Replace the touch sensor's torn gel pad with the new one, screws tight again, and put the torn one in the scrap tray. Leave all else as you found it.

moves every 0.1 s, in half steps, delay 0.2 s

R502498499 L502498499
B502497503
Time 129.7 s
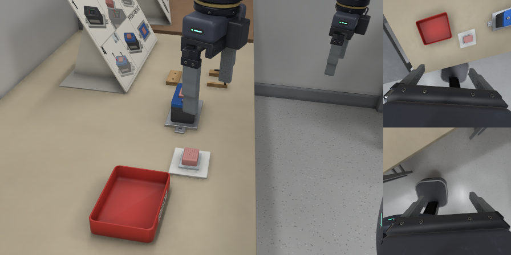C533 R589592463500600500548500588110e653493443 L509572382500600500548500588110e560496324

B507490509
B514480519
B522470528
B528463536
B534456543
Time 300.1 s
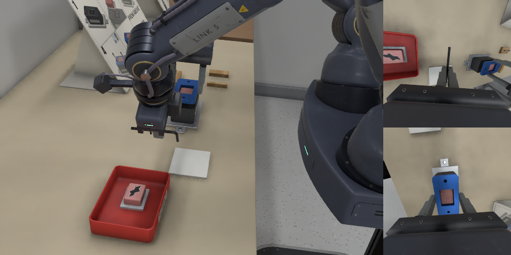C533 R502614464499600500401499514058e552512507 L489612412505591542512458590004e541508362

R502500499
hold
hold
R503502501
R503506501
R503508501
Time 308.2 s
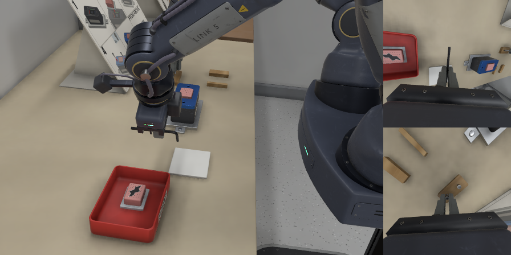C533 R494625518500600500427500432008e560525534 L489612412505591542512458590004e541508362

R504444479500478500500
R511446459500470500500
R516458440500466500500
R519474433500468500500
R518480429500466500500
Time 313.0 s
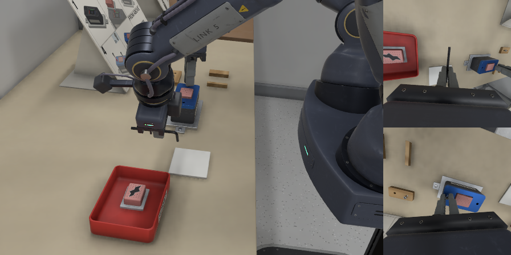C533 R504615475500600500523500403008e554521524 L489612412505591542512458590004e541508362

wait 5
R503498501
hold
hold
hold
R500500500
R500502500499498503495
R500502500
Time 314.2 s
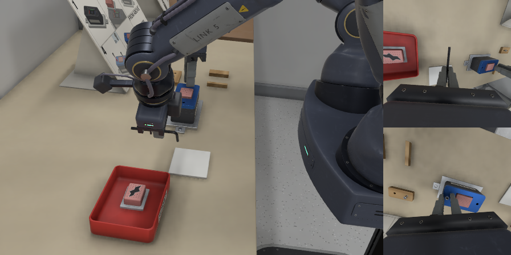C533 R504615475500600500523500403015e554521524 L489612412505591542512458590004e541508362

R502500499500500500495
hold
hold
R502498499500500500497
hold
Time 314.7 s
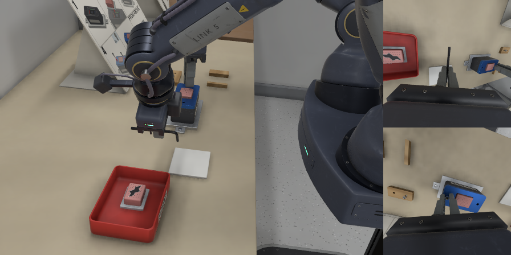C533 R504615475500600500523500403010e554522524 L489612412505591542512458590004e541508362

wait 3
R502498499500500500497
R502500499
R502502499498506501500
R502502499498546501500
R503502501500588500500
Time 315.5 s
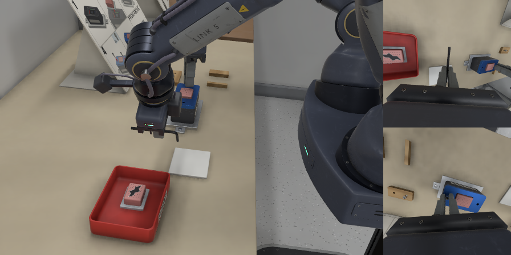C533 R504615475500600500523500403009e554522524 L489611412505591542512458590004e541508362

R503502501502610499500
R503502501500616500500
R503502501500616500500
R503502501500616500500
R503502501502616499500e500486477
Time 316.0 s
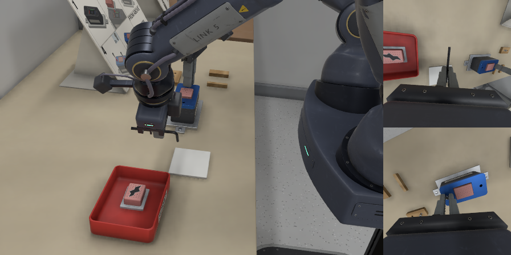C533 R504615475500600500453500412009e555517520 L489612412505591542512458590004e541508362

R503502501502616499500
R503502501500614500500
R503502501500616500500
R503502501500614500500
R504502500500614500500
